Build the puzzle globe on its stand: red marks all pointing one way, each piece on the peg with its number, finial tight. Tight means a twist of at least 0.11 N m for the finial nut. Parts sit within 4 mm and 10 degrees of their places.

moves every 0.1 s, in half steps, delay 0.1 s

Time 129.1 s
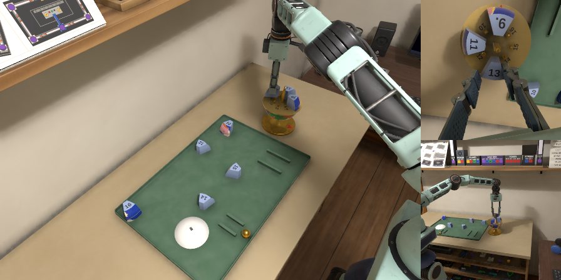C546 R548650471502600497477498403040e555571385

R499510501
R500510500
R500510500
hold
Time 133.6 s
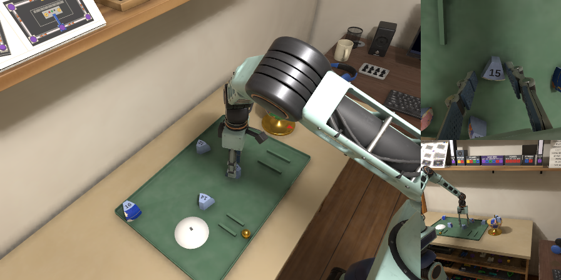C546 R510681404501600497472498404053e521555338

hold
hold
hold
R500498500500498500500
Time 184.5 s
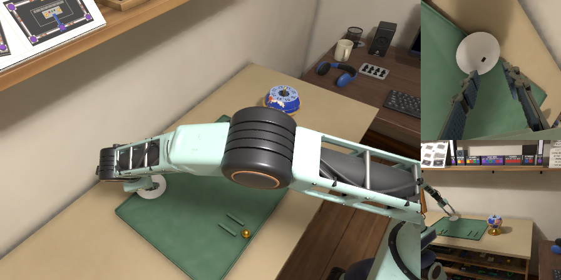C546 R444672388502585553480449583046e510568318

R492502509469550536540
R490500510467552535540
R492500509467554532540
R492500509467554529527
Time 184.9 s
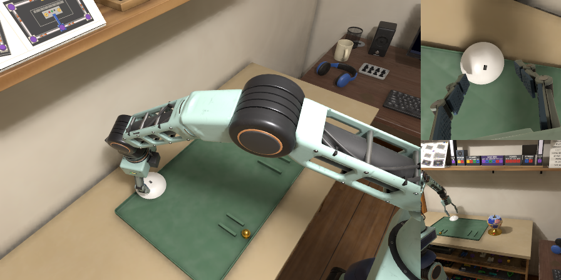C546 R443672390494594533527470591093e514564329

R492502509470548524500
R493504507474538516500
R497512503481528512500
R499522501489514506500
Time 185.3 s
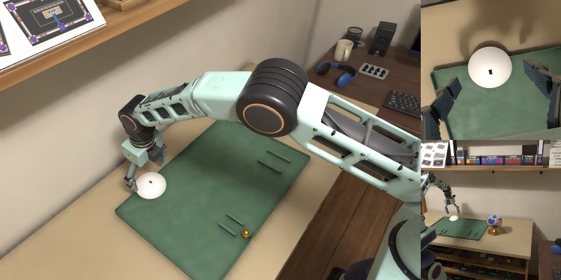C546 R442672392487598516559494580113e517564340

R501526501496504502500
R500516500
hold
hold
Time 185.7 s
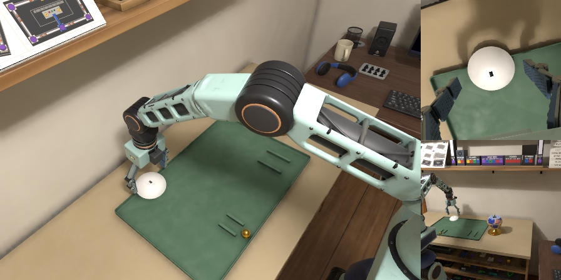C546 R442676392486598514563498578113e517566343

hold
R497516500
R497530500500498500500
R497544500
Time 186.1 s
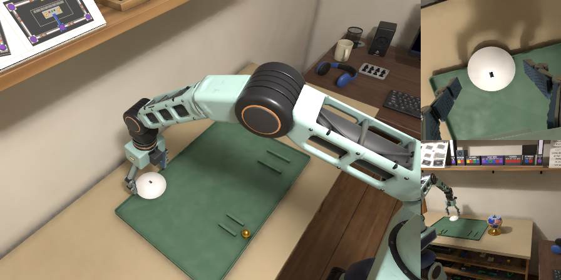C546 R442678392486598514562498578113e517567343

R497546500
R500534497
R501516499501500501482
R500504500
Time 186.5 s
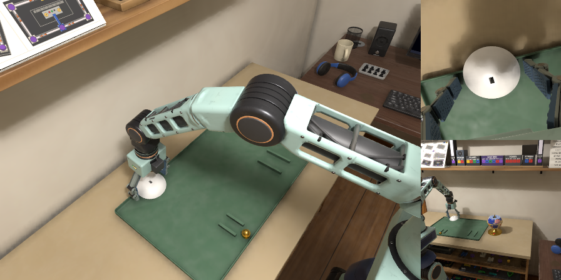C546 R441686392486598514562498579113e516573344

R500502500500500500500
hold
R501498501
R504484501
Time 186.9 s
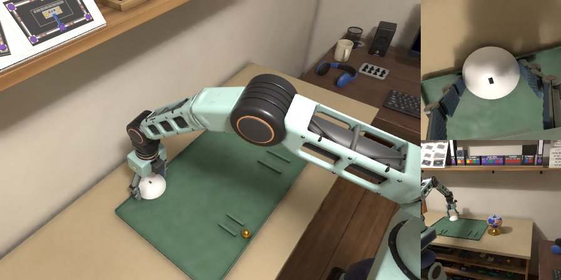C546 R441686392485598514562498579098e515573344

R510466507500504500496
R535448522497514500500
R561438538494524500500
R582436556492532500500
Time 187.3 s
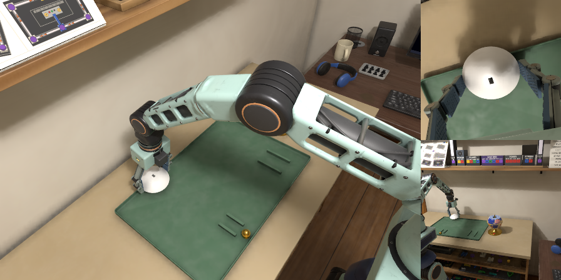C546 R447679395486598514567499574098e518567344

R597436564492536500500
R604440568491538497500
R605440569491540497500
R604442570493540499500
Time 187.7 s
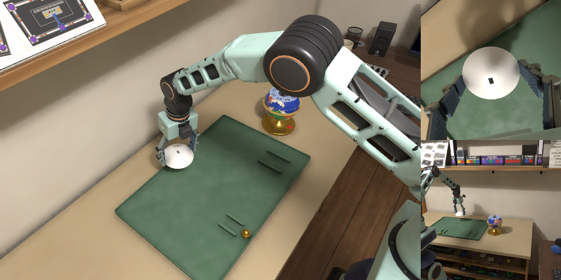C546 R468665408489599511585503553098e528552349

R605442569493540499500
R604442570494540497500
R603440572493540496500e537476519
R603438572493540496500e535482519
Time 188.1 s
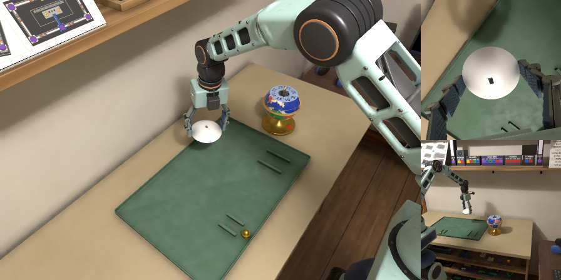C546 R491653423493599509597505525098e539542354

R601442571494540497500
R605464569494540497500
R605488569494540497500
R610500570496542496500
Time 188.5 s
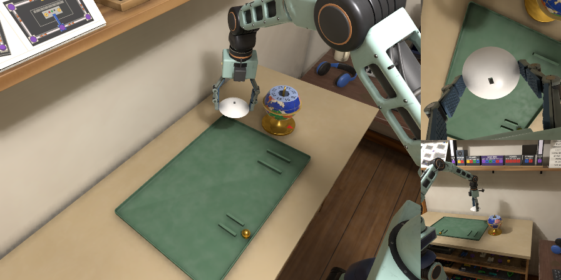C546 R514643438497600505600504495098e547539359

R612502570497542497500
R608498569497542497500
R605496569497540497500
R600496566497538497500
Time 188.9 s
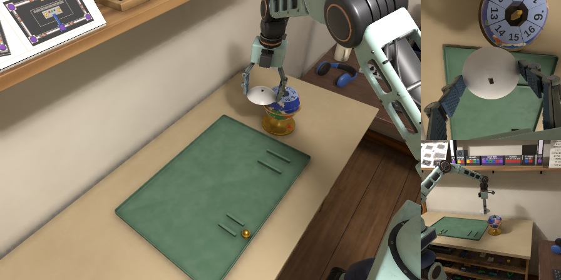C546 R538643453500600502593501464098e554543369

R591498561497536497500
R569502546498528496500
R542506528500518497500
R517504511
